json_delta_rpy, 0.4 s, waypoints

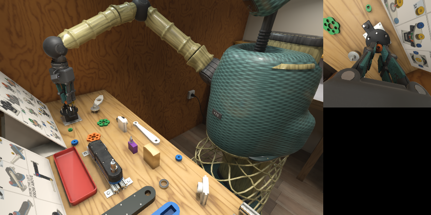R 815 -335 108, 0 -1 -100, 83 -56 1, 17. Base. Camera 714 500 485, -37 -79 -49, -92 40 4

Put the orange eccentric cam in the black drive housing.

{"arm": {"position": {"x": -0.9, "y": 0.6, "z": -19.2}, "rotation": {"roll": 0.0, "pitch": -0.1, "yaw": 0.0}, "grip": 0.00}}
